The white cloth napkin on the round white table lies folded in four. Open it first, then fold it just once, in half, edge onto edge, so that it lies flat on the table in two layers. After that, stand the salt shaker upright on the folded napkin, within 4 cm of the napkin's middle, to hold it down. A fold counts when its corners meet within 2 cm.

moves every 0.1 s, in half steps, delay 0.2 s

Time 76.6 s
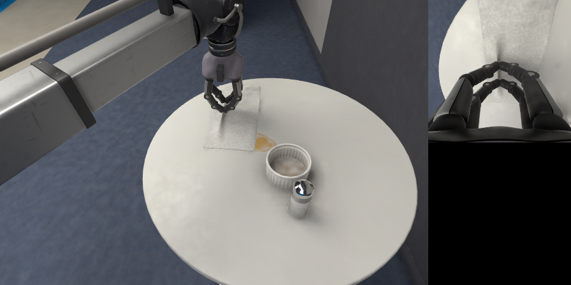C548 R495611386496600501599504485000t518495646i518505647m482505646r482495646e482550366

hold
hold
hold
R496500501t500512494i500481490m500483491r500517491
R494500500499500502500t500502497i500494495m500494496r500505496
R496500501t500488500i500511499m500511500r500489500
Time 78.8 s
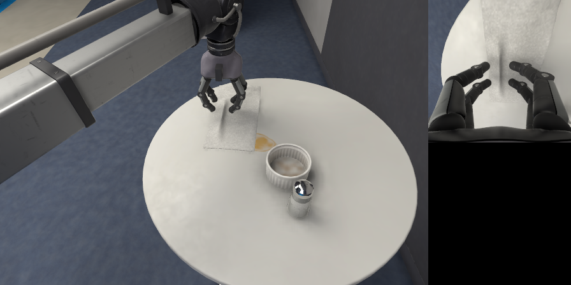C548 R494613386495600500599505485033t518476647i518525646m482524647r482475647e481552366

R500510500
R500510500
R500510500
R500510500
R500510500
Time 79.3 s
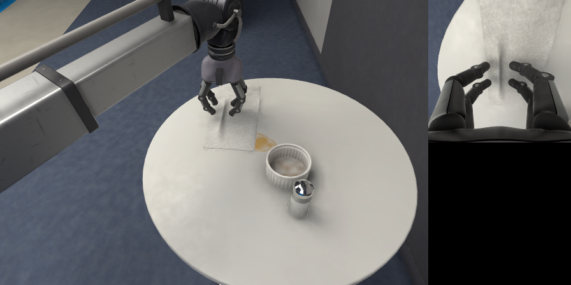C548 R494616386495600500599505485033t518476647i518525646m482524647r482475647e481554366

R500510500
R500510500
R500510500
R500510500
R500508500
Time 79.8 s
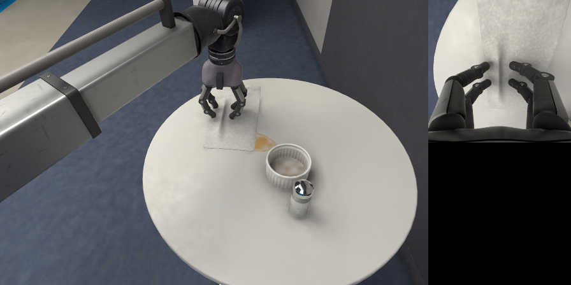C548 R494619386495600500599505485033t518476647i518525646m482524647r482475647e481557366

R500498500
Ri500501501
Ri500501501m500502501
R498500499m500501500
hold
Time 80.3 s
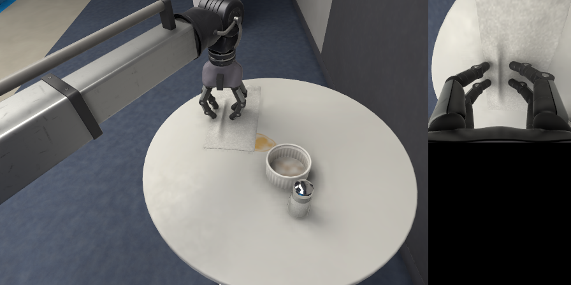C548 R494619386495600500599505485033t518476647i518525646m482524647r482475647e481557366

hold
Ri500499500
R500502500
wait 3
R506500500t500506500i500495500m500495500r500506500
R513500500501500502500t500511500i500489500m500489500r500512500
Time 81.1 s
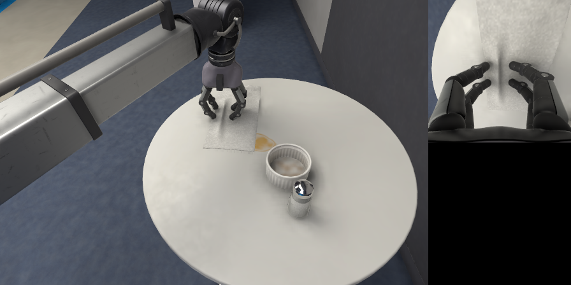C548 R494619386495600500599505485032t518476647i518524646m482525646r482475647e481558366

R515500498501500504500t500511500i500489500m500489500r500512500
R513500498t500503499i500496499m500496499r500505498
R509500498t500508497i500489496m500489496r500512495
Rt500513495i500482493m500482493r500518492
Rt500514495i500482493m500482493r500518493
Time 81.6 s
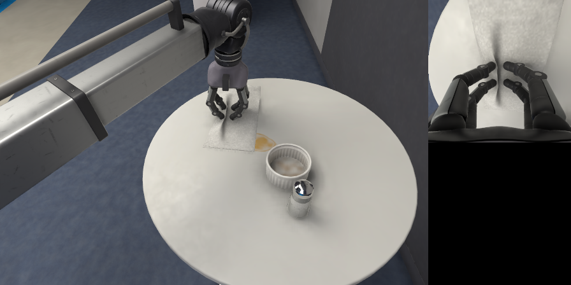C548 R497619385493600501599507485011t518487646i518513645m482513645r482488645e485558366

hold
Ri500489495m500488495r500512495
Rt500506498i500491497m500490497r500509497
Rt500505498i500493497m500492497r500507497
Rt500504499i500495499m500494498r500506498
Rt500503499i500497499m500496499r500504499
Rt500501500i500499500m500498500r500502500
Ri500500501m500499500r500501500
Ri500501501m500501500r500500501
Rt500501500
Rt500502499i500497499m500497499r500503499
Rt500507497i500490496m500490496r500510495
Rt500511495i500484492m500483492r500516492
Rt500512495i500484492
Ri500484492r500517492
hold
Ri500483492
Rm500483492
hold
R500496500
R500486500t500512494e502486501
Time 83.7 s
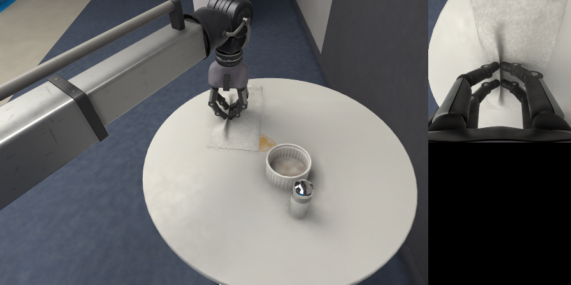C548 R497619385493600501599507485000t518493646i518508645m482508645r482493645e485558366

R500472500e502472501
R500464500e502464501
R500468500e502468501
R500482500e502482501
hold
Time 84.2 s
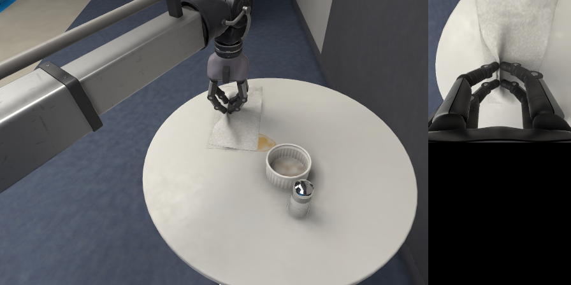C548 R497612385493600501599507485000t518493646i518508645m482508645r482493645e485551366

hold
hold
hold
hold
R502498501504500516500
R504492501506500529500
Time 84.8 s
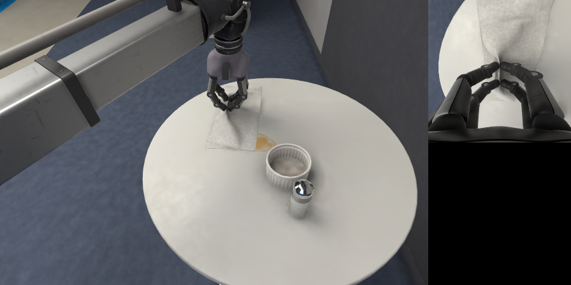C548 R497612385493600501599507485000t518493646i518508645m482508645r482493645e485550366

R509488498504500535500
R511482497504500535500
R520478497504500535500r500517491
R528474496505500533500
R545470495505500533500
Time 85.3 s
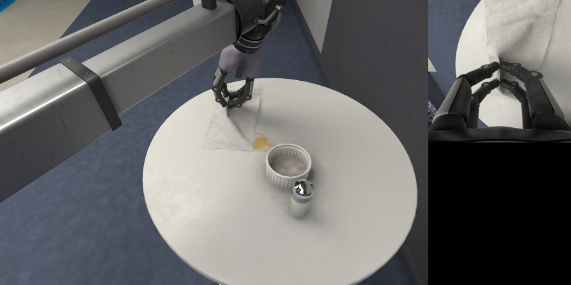C548 R499608385465593505592536486000t518493646i518508645m482508645r482493646e503550364

R562470493505500531500
R576476491504500522500
R580484490502500515500
R583492489500500506500
R582502491499500498500
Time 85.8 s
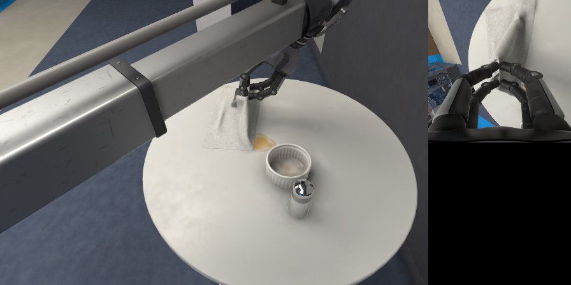C548 R516601383444582509581557488000t518493646i518508645m482508645r482492646e531550362

R580512490497500489500
R576522491497500480500
R561528493496500472500
R546530493495500467500
R528528496496500465500
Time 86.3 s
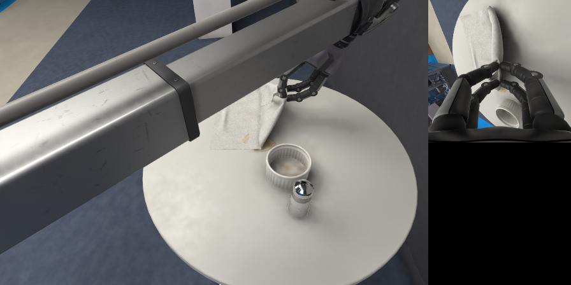C548 R536605381454589507588546487000t518493646i518508645m482508645r482493646e545550361

R513524498496500465500
R504520499494500465500
R499514502494500465500
R498510501496500465500
R496506499496500470500
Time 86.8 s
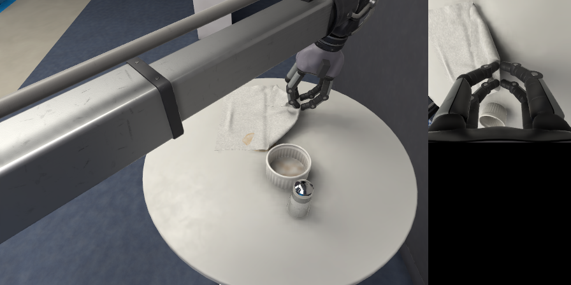C548 R542611380485599502598516485000t518493646i518508645m482508645r482493645e532550363

R498504501497500480500
R499500502498500491500
hold
R500500500
hold
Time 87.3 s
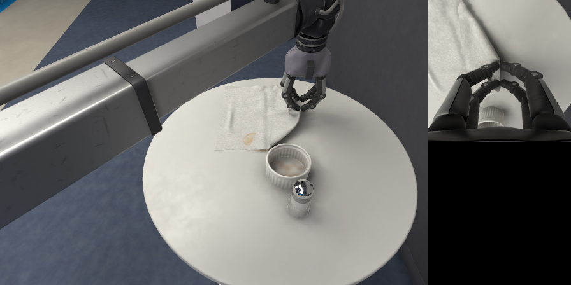C548 R542612380500600500599500485000t518493646i518508645m482508645r482493645e523550364

R500502500
R500512500e500512500
R500526500e500526500
R500536500e500534500
R500530500e500530500
R500514500
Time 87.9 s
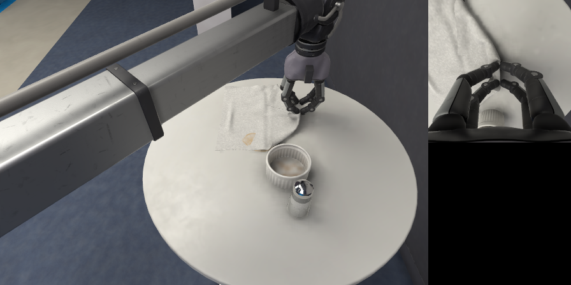C548 R542616380500600500599500485000t518493646i518508645m482508645r482493645e523555364

hold
hold
hold
hold
hold
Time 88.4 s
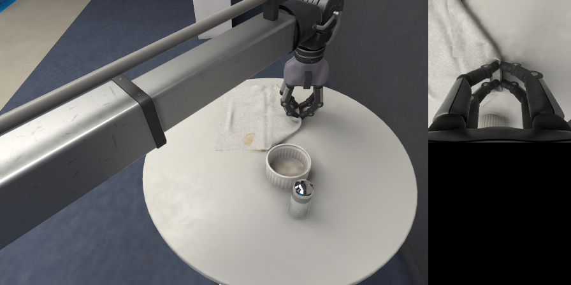C548 R542618380500600500599500485000t518493646i518508645m482508645r482493645e523557364

R507502498t500509495i500486493m500486493r500515493
R515502498t500500498i500497497m500497497r500503497
R518500497t500489501i500510501m500510501r500489501
R516500496t500485501i500515501m500515501r500485501
R511500499t500485502i500516503m500516503r500483502
R504500501t500493500i500509501m500509501r500491501
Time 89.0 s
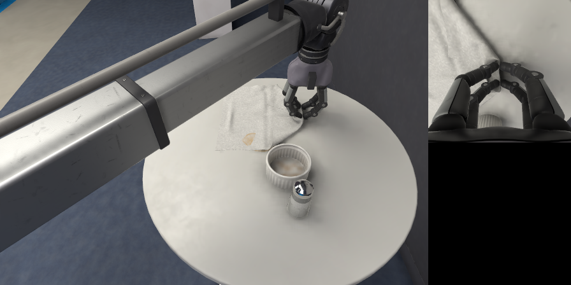C548 R544618379500600500599500485007t518487645i518511645m482511645r482489645e526557363

Rt500498500
hold
hold
R500498500
R500488500e500488500
R500474500e500474500
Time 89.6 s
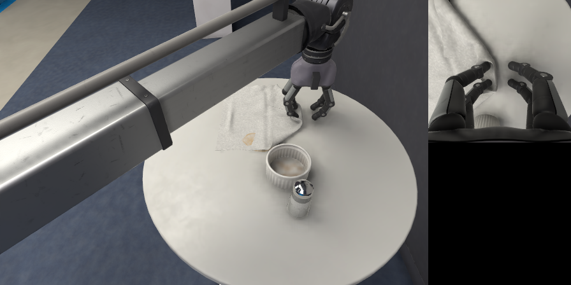C548 R545618379500600500599500485030t518477646i518523646m482523646r482477647e527557363

R500460500e500462500
R500454500e500456500
R500462500e500462500
R500476500e500476500
hold
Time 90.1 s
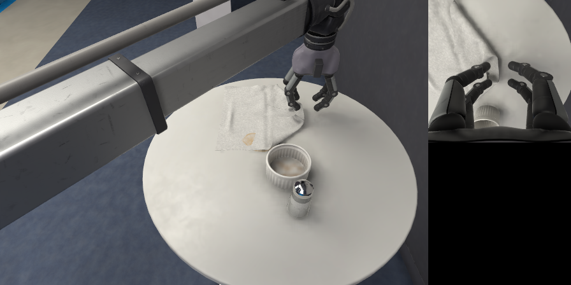C548 R545609379500600500599500485030t518477646i518523646m482523646r482477647e527547363

hold
hold
hold
R471500514501478498500t500502500i500498500m500498500r500503500
R443500529501456498500t500508500i500492500m500492500r500508500
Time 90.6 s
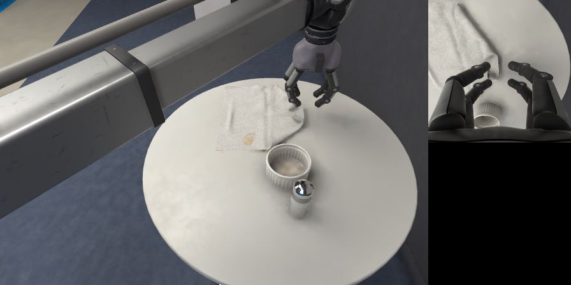C548 R545608379500600500599500485030t518477646i518523646m482523646r482477647e527546363

R429500535499446496500t500511500i500489500m500489500r500511500
R431500536501446496500t500501500i500498500m500498500r500503500
R431500536501448498500t500506498i500491497m500491497r500510497
R438500534501452498500t500503500i500496500m500497500r500503500
R463500520501470498500t500504499i500494499m500495499r500506498
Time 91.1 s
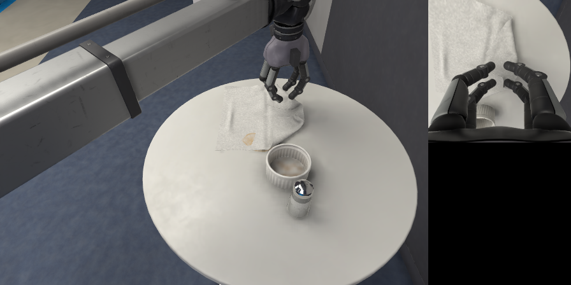C548 R528608388502600501595498531015t518484646i518515646m482515646r482486646e509546370

Rt500507497i500490496m500491496r500510496
R500500500500498500500t500501501i500500501m500499501r500500501
Rt500502500i500497499m500497499r500503499
Rt500497502i500505503m500504503r500495503
Rm500502502
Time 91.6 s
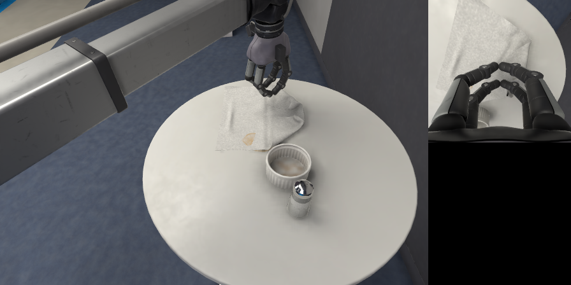C548 R523608391503600501590497544002t518490646i518508645m482509645r482492645e504546372

hold
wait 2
R500502500
hold
R500504500
R500504500
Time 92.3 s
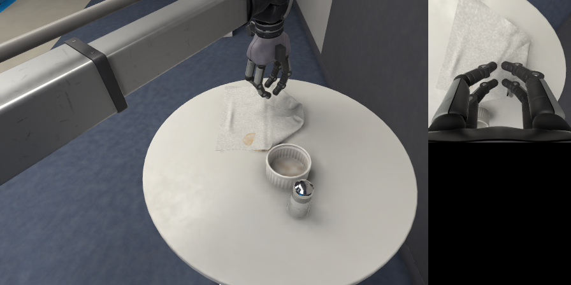C548 R523608391503600501590497544006t518489646i518511647m482511647r482489647e504547372

R500506500
R500506500
R500506500
R500506500
R500508500
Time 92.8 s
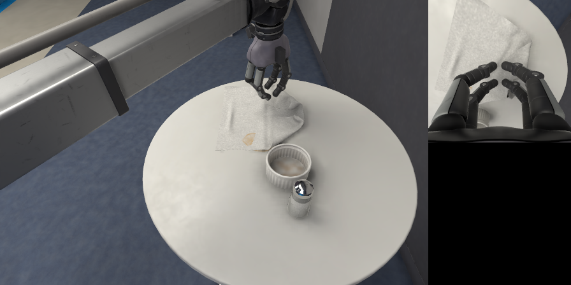C548 R523609391503600501590497544006t518489646i518511647m482511647r482489647e504548372

R500508500
R500508500
R500510500
R500510500
R500510500
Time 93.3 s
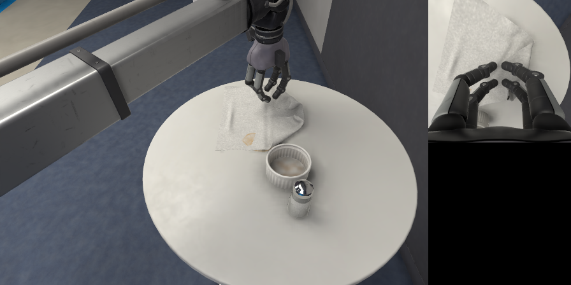C548 R523611391503600501590497544006t518489646i518511647m482511647r482489647e504550372

R500510500
R500512500
R500510500
R500510500
R500510500
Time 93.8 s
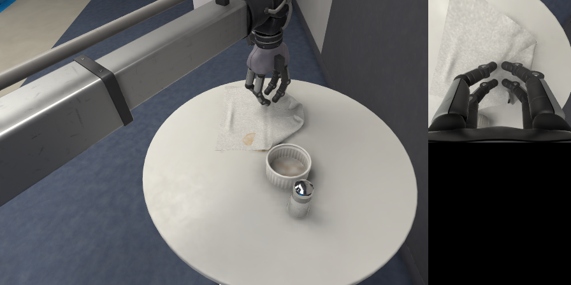C548 R523614391503600501590497544006t518489646i518511647m482511647r482489647e504553372

R500512500
R500510500
R500510500
R500510500
R500510500
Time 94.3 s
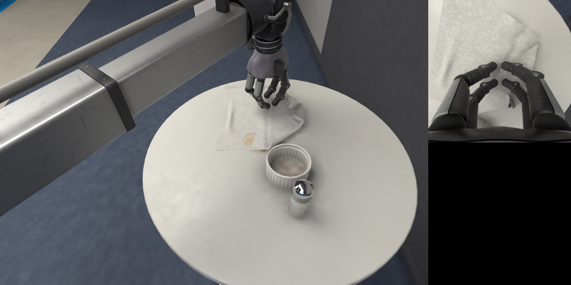C548 R523617391503600501590497544006t518489646i518511647m482511647r482489647e504556372

R500508500
R500508500
R500508500
R500500500
Rt500499501m500501500
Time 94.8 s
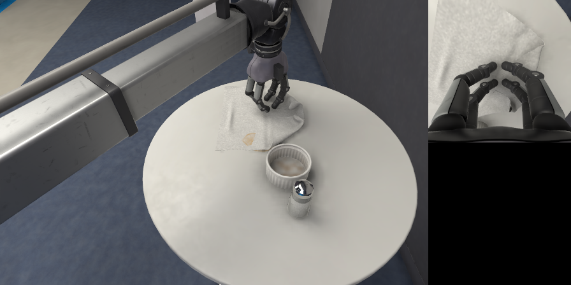C548 R523619391503600501590497544006t519489646i518511647m482511647r482490646e504558372

Rr500498501
hold
hold
R507500504t500498501i500501500m500501500r500497501
R515500506t500492501i500507500m500507500r500490501
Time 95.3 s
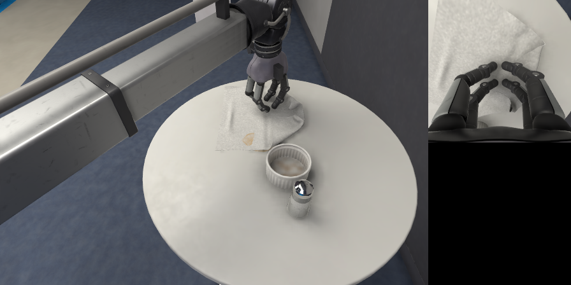C548 R523619391503600501590497544006t519489646i518511647m482511647r482489646e504558372

R518502510t500484500i500512500m500512500r500483500
R518502510t500477499i500517500m500517500r500476499
R518502510t500473499i500519500m500518500r500472498
R516500509t500470498i500519500m500519500r500468497
R516500509t500470497i500519500m500519500r500467496
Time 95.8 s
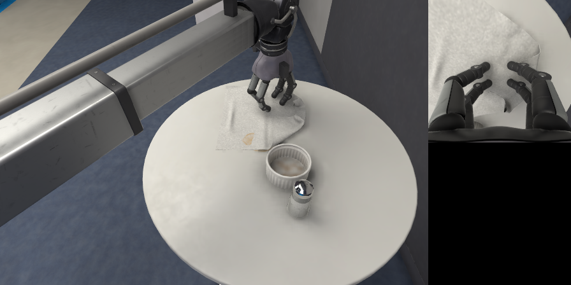C548 R527619393503600501590497544043t519468646i518527647m482527647r482470645e508558374

R517500507t500476497i500519500m500519500r500469495
R517500507t500490501i500519500m500519500r500487501
R516500509t500497503i500519500m500519500r500495504
R516500509t500494503i500519499m500519499r500497504
R516500509t500489502i500519500m500519500r500492503
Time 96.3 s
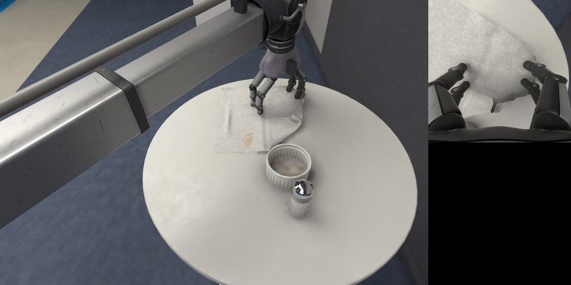C548 R532619395503600501590497544102t519437645i518555647m482555647r482434644e513558376

R517500507i500513499
R516502509t500494500
R516502509t500497500i500501500m500501500
R517500507t499500500
hold
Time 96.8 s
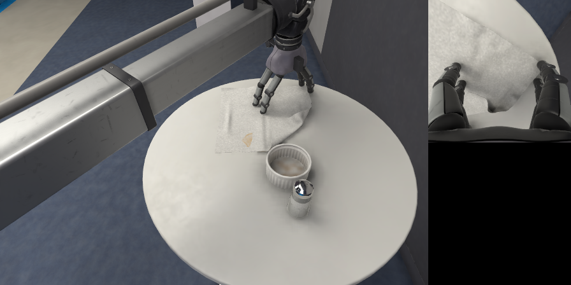C548 R536619397502600501590497544126t519423646i518574646m482574647r482424646e517558379

R504500501t500502500
Rr500503501
Rt500501500
Rt500502501
R500490500r500503501e498490499
R500474500e498474499
R500458500r500501501e498462499
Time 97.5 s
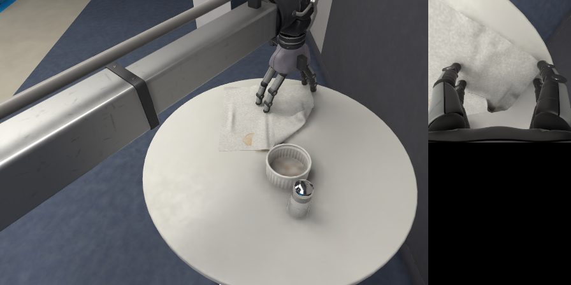C548 R537619398503600501590497544126t518426646i518574647m482574647r482426647e518557379

R500454500r500499500e500454500
R500464500e500464500
R500480500e500480500
hold
hold
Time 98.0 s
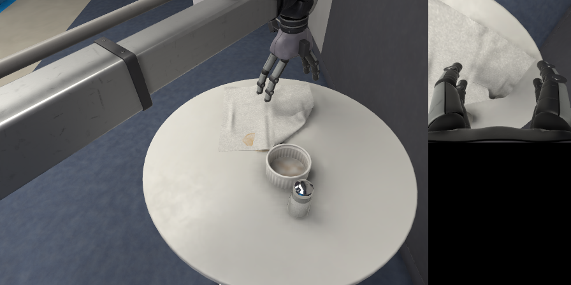C548 R537609398503600501590497544126t518426647i518574647m482574647r482426647e518548379

hold
hold
R493500488500524500500t500504500i500496500m500496500r500504500
R486500477500550500500t500509500i500490500m500490500r500509500
R484498470500558500500t500512500i500489500m500489500r500511500
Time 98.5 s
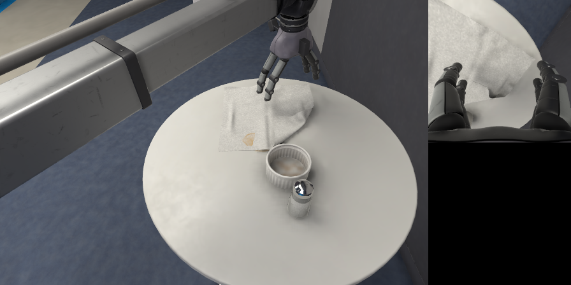C548 R537609397503600501593497537126t518427647i518573647m482573647r482427647e517548378

R484500470500558500500t500510499i500489499m500490499r500510499
R484500470500558500500t500507499i500489499m500490499r500510499
R483500472500558500500t500506500i500489500m500489500r500510500
R483500472500558500500t500505500i500488500m500488500r500511500
R484500470499558502500t500506500i500487500m500488500r500512500
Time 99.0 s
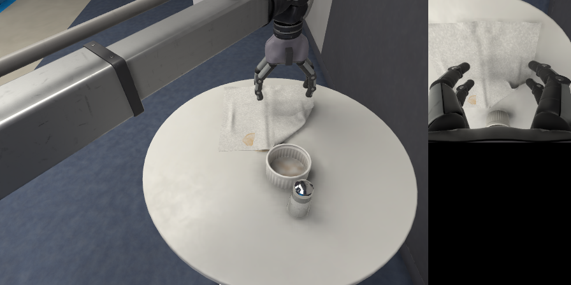C548 R532609389503600500598497483097t518442646i518555646m482556647r482444647e512548372

R484500470499560502500t500507500i500488500m500488500r500511500
R483500472500558500500t500508500i500488500m500488500r500512500
R481500472500558500500t500509500i500488500m500488500r500512500
R485500473500554500500t500509500i500488500m500488500r500512500
R492500485500534500500t500509500i500488500m500488500r500512500
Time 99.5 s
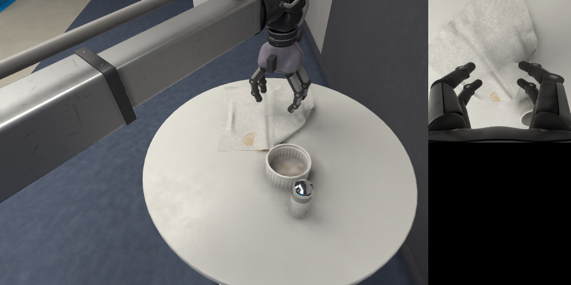C548 R528609381502600498575497433069t518453646i518537647m482538647r482461647e508548365

R497500495t500510500i500488500m500488500r500512500
Rt500512500i500488500m500488500r500512500
Rt500512500i500488500m500488500r500513500
Rt500512500i500488500m500488500r500513500
Rt500512500i500495500m500494500r500506500
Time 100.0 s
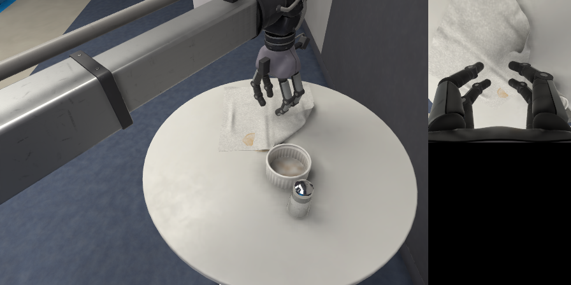C548 R527609379502600498564497423035t518469647i518520647m482521647r482478647e507548363

Rt500512500i500495500m500494500r500506500
Rt500512500i500497500
R500502500t500501499i500494498m500494498r500507498
R500504500t500505497i500488495m500488495r500512495
R500504500t500501500i500499500m500499500r500501500
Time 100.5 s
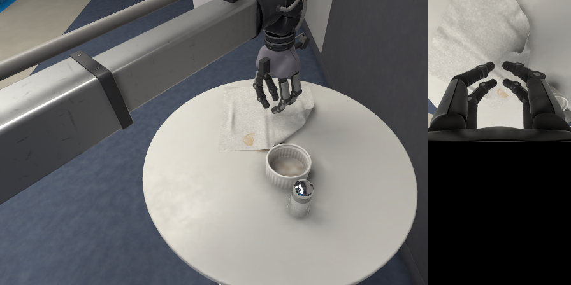C548 R527609379502600498564497423010t518486646i518511647m482512647r482488647e507548363

R500504500t500506499i500496498m500495498r500505498
R500506500t500509498i500492497m500490496r500510496
R500508500t500499501i500504502m500504501r500497501
R500508500t500498501i500502502m500501501r500499501
R500508500t500498502i500507503m500505502r500495502
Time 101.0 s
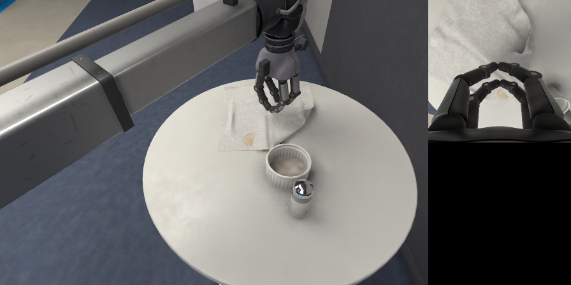C548 R527611379502600498564497423000t518491645i518504644m482506645r482494645e507550363

R500508500i500504501
R500508500
R500510500
R500510500
R500510500
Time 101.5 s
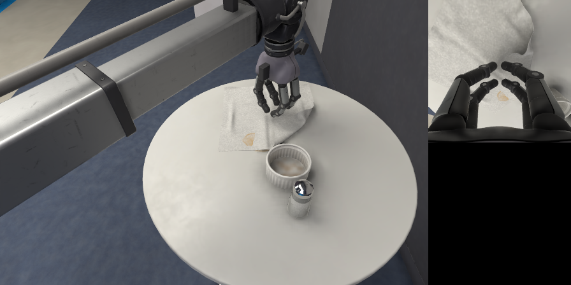C548 R527613379502600498564497423006t518489647i518511646m482511646r482489647e507552363

R500510500
R500510500
R500510500
R500510500
R500510500
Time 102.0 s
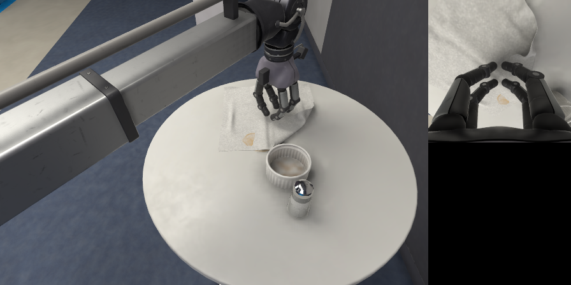C548 R527616379502600498564497423006t518489647i518511646m482511647r482489647e507555363

R500510500
R500510500
R500510500
R499510502
R500508500
